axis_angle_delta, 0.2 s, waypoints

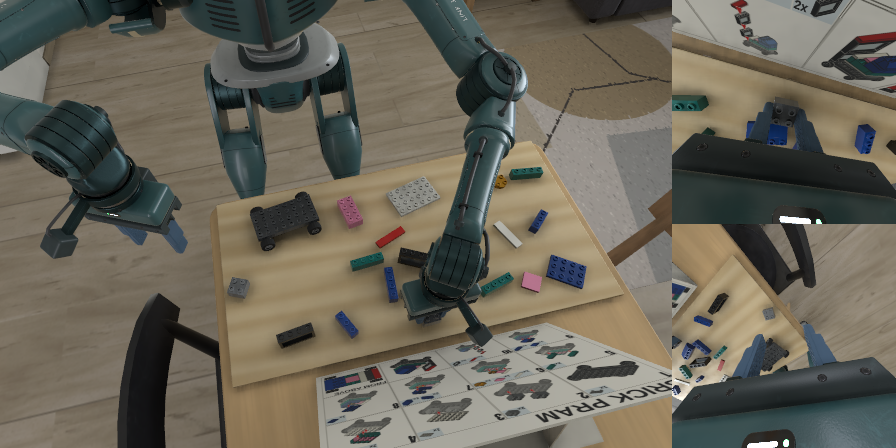R 467 -200 239, 0 0 -100, -40 -92 0, 54. L 587 193 38, 0 0 -100, 8 -100 0, 30. Base. Camera 793 21 752, -50 5 -86, 18 98 -4

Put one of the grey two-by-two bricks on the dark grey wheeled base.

right position: 0.0 0.0 0.0
left position: -0.7 -0.5 3.7; rotation: -0.01 0.05 1.00 0.2; gripper: 1.9
base: 0.0 0.0 0.0
